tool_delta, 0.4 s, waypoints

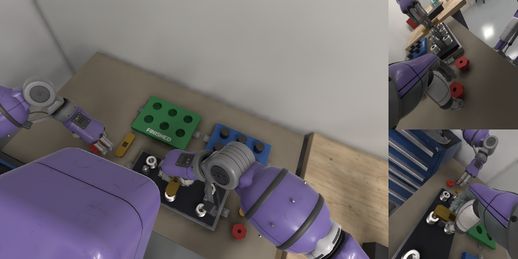R -5 599 181, 0 100 0, -91 0 41, 23, tips 15 29 124, 23 67 125, 7 67 125, -10 41 58. L -261 677 307, 0 100 0, -92 0 40, 54, tips 15 -12 124, 24 -81 126, 6 -82 126, -10 -40 66. Camera 709, 6 87 48, 100 -7 0

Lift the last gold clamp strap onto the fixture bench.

R488422490500500501485t501514496i499493498m500492497r500500499 L500497443500500498493t500494500i499502500m500502500r500500500
